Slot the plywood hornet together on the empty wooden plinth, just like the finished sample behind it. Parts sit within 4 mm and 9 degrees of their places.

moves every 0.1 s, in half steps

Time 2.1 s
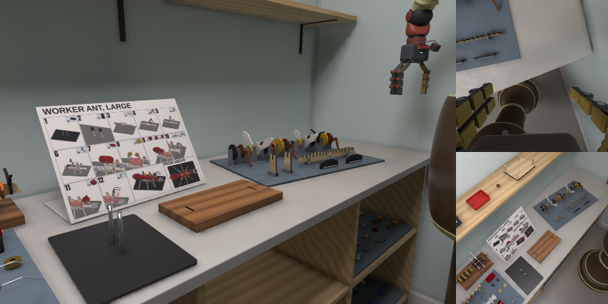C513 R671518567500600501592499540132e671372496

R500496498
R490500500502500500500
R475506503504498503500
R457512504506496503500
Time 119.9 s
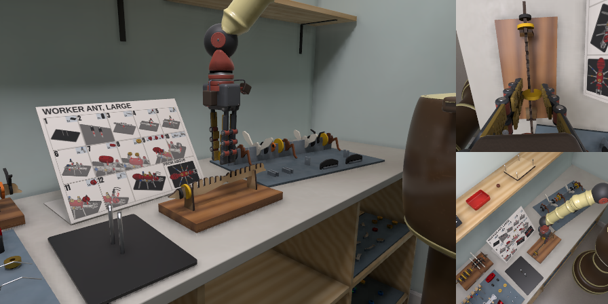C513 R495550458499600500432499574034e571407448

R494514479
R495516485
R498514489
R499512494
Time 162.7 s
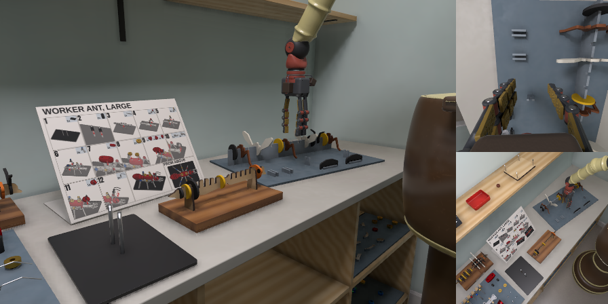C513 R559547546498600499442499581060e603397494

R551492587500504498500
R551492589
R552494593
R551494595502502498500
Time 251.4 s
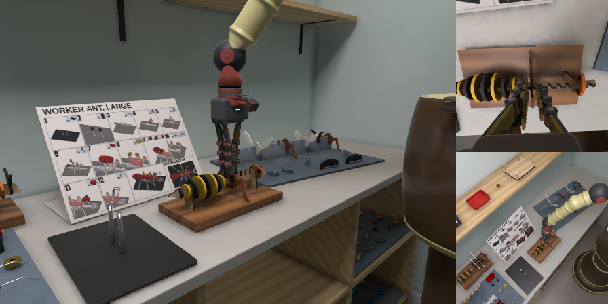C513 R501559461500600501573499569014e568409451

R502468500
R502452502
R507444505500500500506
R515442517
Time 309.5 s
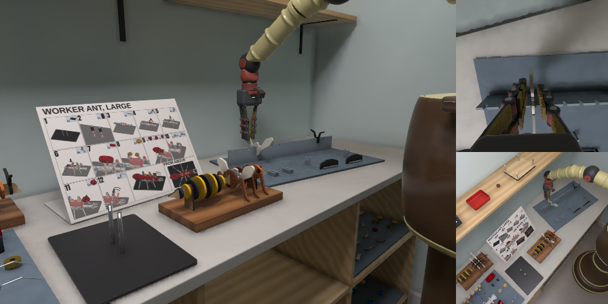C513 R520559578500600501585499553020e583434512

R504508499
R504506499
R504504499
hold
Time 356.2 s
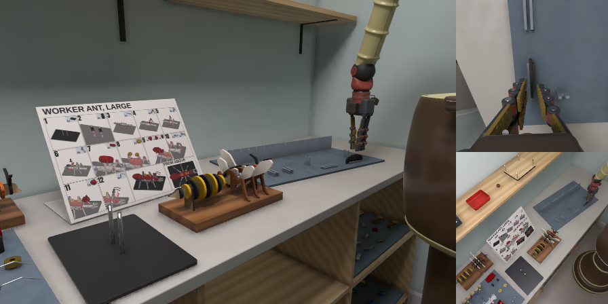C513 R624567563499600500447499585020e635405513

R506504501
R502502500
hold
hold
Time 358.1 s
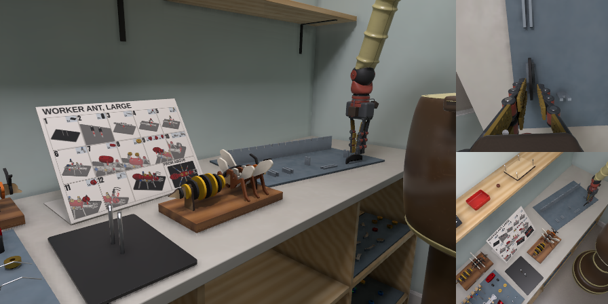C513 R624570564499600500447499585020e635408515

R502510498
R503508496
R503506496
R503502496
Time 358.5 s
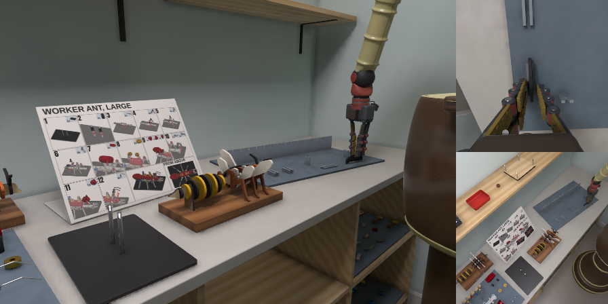C513 R624572563499600500447499585020e635410516

R501500496
hold
R500498498
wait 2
R502496498500500500480
hold
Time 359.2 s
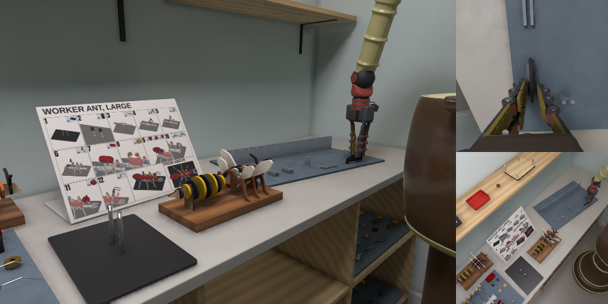C513 R624572563499600500447499585020e635410516

hold
hold
hold
hold
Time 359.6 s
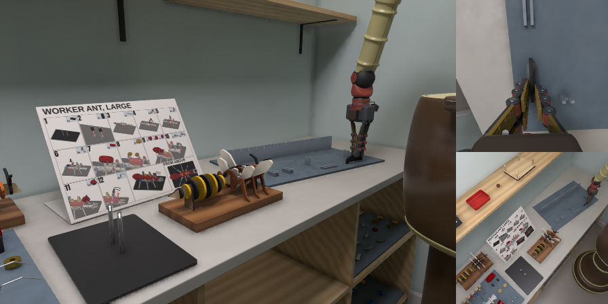C513 R624572563499600500447499585007e635410516

hold
hold
hold
hold
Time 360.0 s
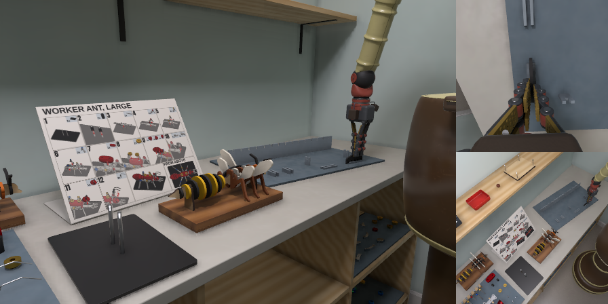C513 R624572563499600500447499585005e635410516

hold
hold
R500494498
R500488498
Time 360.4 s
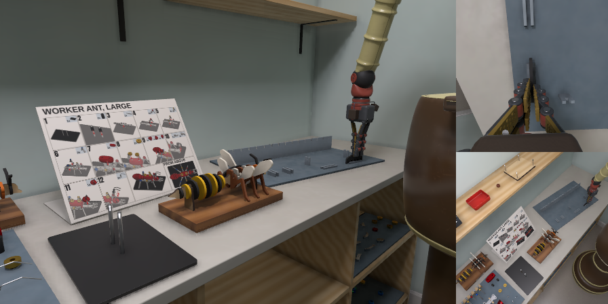C513 R624572563499600500447499585005e635410516

R500484498
R502480498
R502468498
R500454500
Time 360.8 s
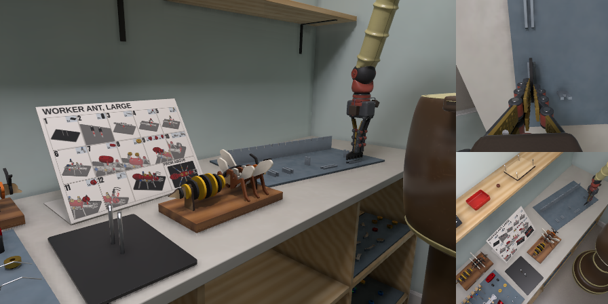C513 R624567563499600500447499585005e636407514

R489446494
R475446479
R453456459
R433468443
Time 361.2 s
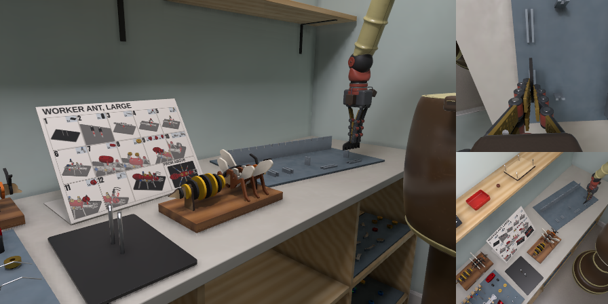C513 R617558558499600501447499585005e633399507

R424476437
R424474439
R426474439
R428476438
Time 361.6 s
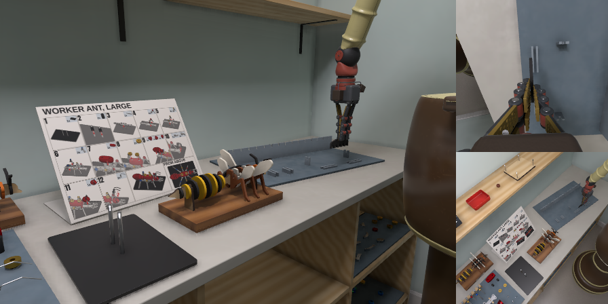C513 R601553545500600501447499585005e625393498

R427478433
R425476431
R425476433
R427476433
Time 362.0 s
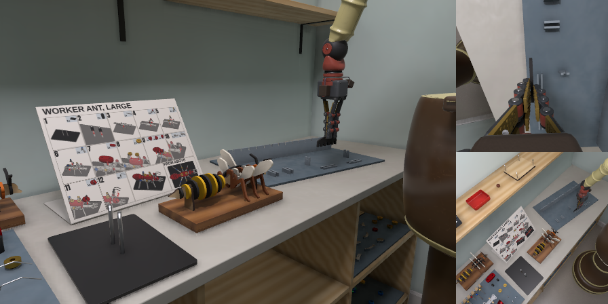C513 R585549531500600501447499585005e617389489

R427478435
R427478435498498502500
R425476435
R423478433498498502500
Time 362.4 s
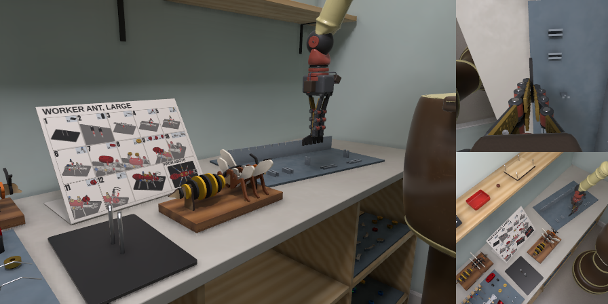C513 R570544518500600501446499584005e611387480

R423482431
R427488431498496502500
R427490431497494504500
R427492433497494504500
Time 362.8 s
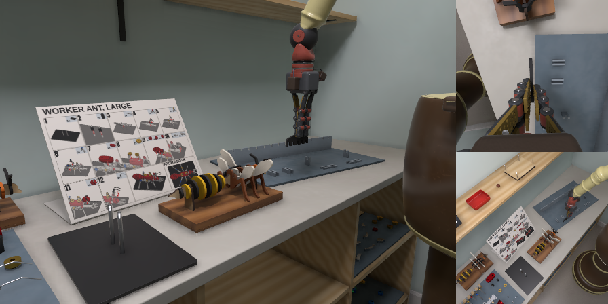C513 R554542504499600500443499582005e604386472

R427492431500494502500
R430492430500492502500
R427492431500492502500
R427494435498492502500
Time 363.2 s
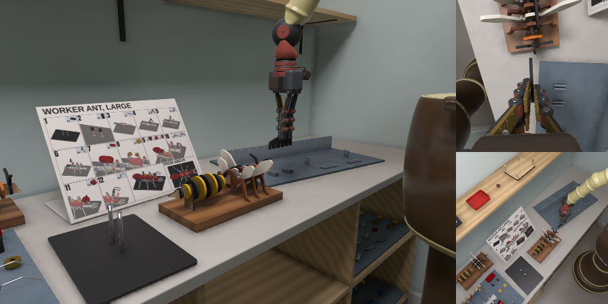C513 R541542491499600501440499580005e596387464

R427494433498492502500
R428494430498492502500
R426494427500492502500
R428496428500492502500
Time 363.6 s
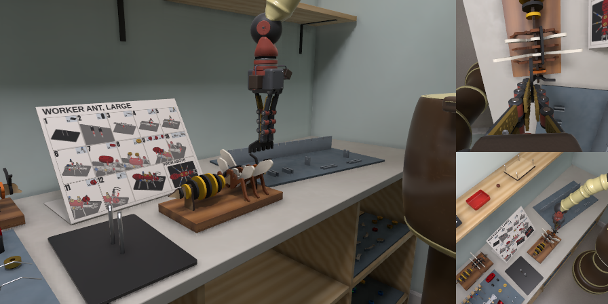C513 R523541475499600501435499576005e589390457

R438498438498492502500
R452502452498494502500
R471508472
R484514487
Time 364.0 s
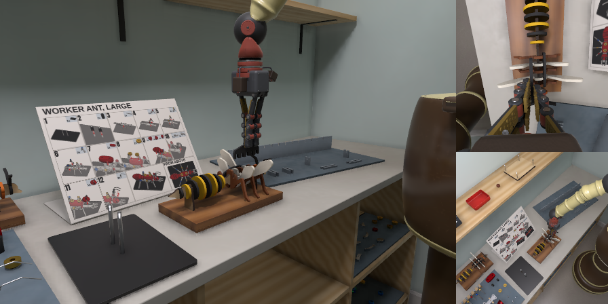C513 R514543467499600500432500574005e582394453

R493518493
R497520495
R499520496
R500518498
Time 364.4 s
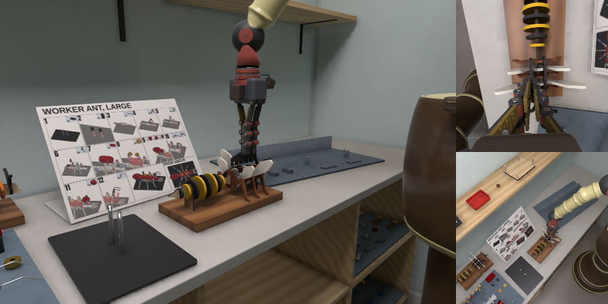C513 R512547466499600500432499574005e579397453

R502514498
R504510499
R502506498
R502502498
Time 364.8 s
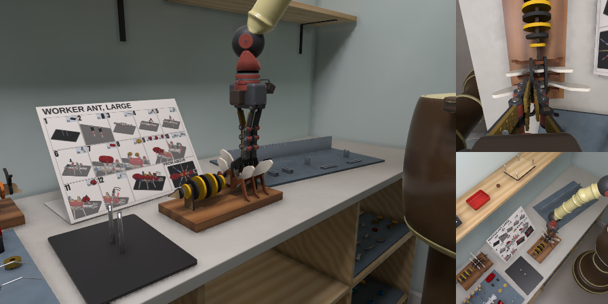C513 R512550466499600500432500574005e578399453

R502500498
hold
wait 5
R504494499
hold
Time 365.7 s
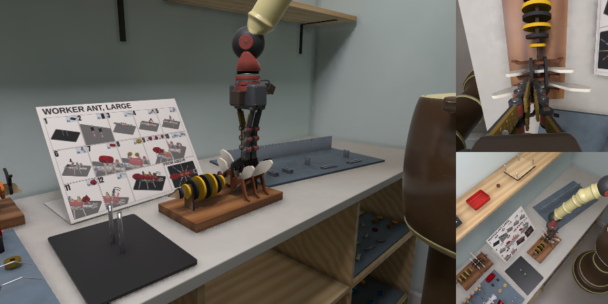C513 R512550466499600500432499574005e578399453

hold
hold
R502498500500498500500
hold
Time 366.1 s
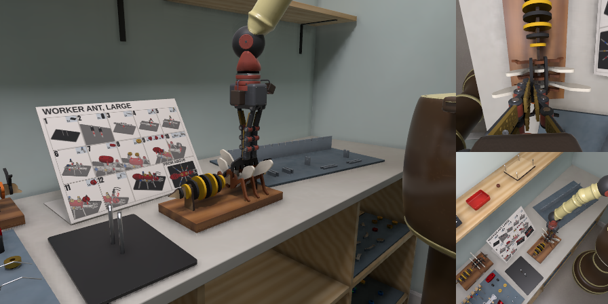C513 R512550466499600500432500573005e578399453

hold
R500496500
hold
R502498500500498500500
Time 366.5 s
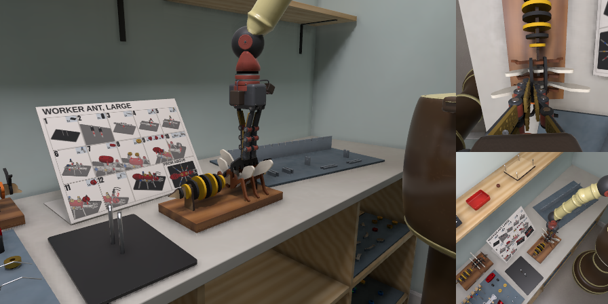C513 R512550466499600500432500573005e578400453

R502498500
R502500500
R502502500
R502504500
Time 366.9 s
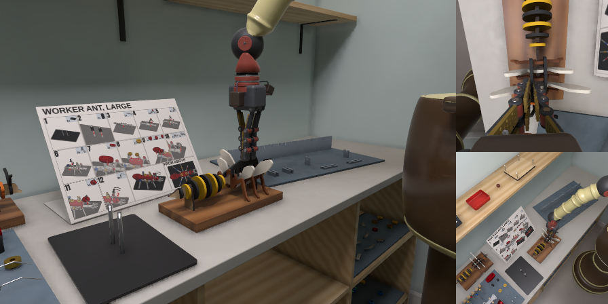C513 R512551466499600500431500572005e577400453

R502504500
R504502499
R504502499
R504502499
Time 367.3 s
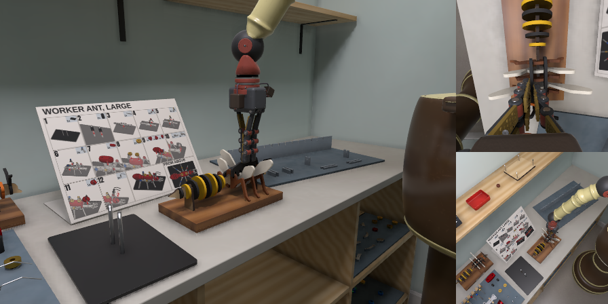C513 R512553467499600500431500572005e577401453

R502504498
R502504500
R500504500
R502502498
